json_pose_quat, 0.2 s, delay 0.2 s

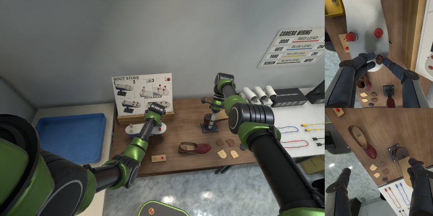R 673 -116 1089, 0 0 -100, 100 0 0, 126, tips 0 -75 146, 12 74 147, -12 74 147. L 621 196 964, -2 0 -100, 99 17 -2, 15, tips 0 17 146, 12 -15 146, -12 -14 147. Base. Camera 108 22 1841, 58 17 -80, 28 -96 0
{"right": {"position": [0.673, -0.116, 1.089], "rotation": [0.001, -0.707, -0.707, 0.002], "gripper": 0.126, "thumb": [0.000, -0.075, 0.146], "index": [0.012, 0.074, 0.147], "middle": [-0.012, 0.074, 0.147]}, "left": {"position": [0.621, 0.196, 0.964], "rotation": [0.007, -0.645, -0.764, 0.009], "gripper": 0.015, "thumb": [0.000, 0.017, 0.146], "index": [0.012, -0.015, 0.146], "middle": [-0.012, -0.014, 0.147]}, "base": [0.000, 0.000, 0.000]}

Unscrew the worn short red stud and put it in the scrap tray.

{"left": {"position": [0.621, 0.196, 0.963], "rotation": [0.008, -0.607, -0.794, 0.012], "gripper": 0.009, "thumb": [0.000, 0.019, 0.145], "index": [0.012, -0.009, 0.146], "middle": [-0.012, -0.006, 0.147]}}
